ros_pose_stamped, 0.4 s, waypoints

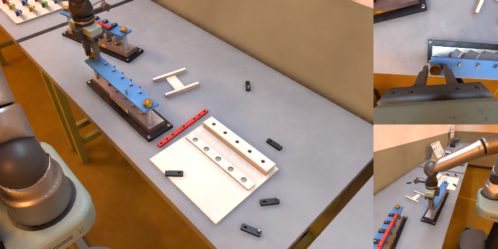R 418 374 134, 0 0 -100, 15 -99 0, 38. Camera 24 -569 782, 46 52 -72, 75 -66 -1
pose: {position: {x: 0.4179, y: 0.3737, z: 0.1340}, orientation: {x: -0.997, y: -0.077, z: 0.000, w: 0.001}}
gripper: {position: 0.0383}

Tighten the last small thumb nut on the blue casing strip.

pose: {position: {x: 0.4182, y: 0.3740, z: 0.1336}, orientation: {x: -0.868, y: -0.497, z: 0.001, w: 0.001}}
